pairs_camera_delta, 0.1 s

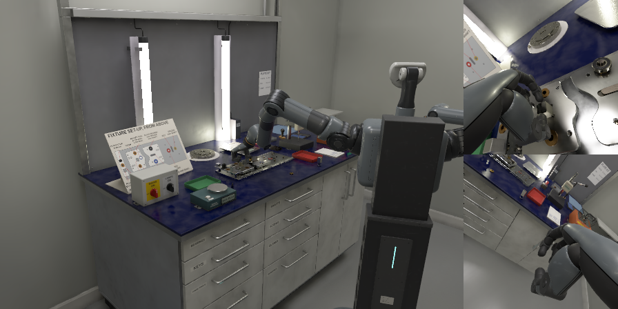R 893 -39 1889, -1 95 32, -66 -24 71, 10, tips 17 28 108, 26 65 109, 6 44 75, -13 40 67. L 46 50 2015, 1 94 35, 86 17 -48, 11, tips 17 -27 108, 26 -65 109, 6 -44 73, -13 -40 65. Base. Camera 733, 0 -95 -32

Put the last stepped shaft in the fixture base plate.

R: position x=+0 y=+0 z=+0 grip=-1 thumb thumb_x=+0 thumb_y=+0 thumb_z=+0 index index_x=+0 index_y=+0 index_z=+0 middle middle_x=+0 middle_y=+0 middle_z=+0 ring ring_x=+0 ring_y=+0 ring_z=+0 | L: position x=+0 y=-15 z=-5 rotation rx=-0.5 ry=+0.0 rz=+0.0 grip=+1 thumb thumb_x=+0 thumb_y=+0 thumb_z=+0 index index_x=+0 index_y=+0 index_z=+0 middle middle_x=+0 middle_y=+0 middle_z=+2 ring ring_x=+0 ring_y=+0 ring_z=+1 | base forward=+0 left=+0 turn_left=+0.0
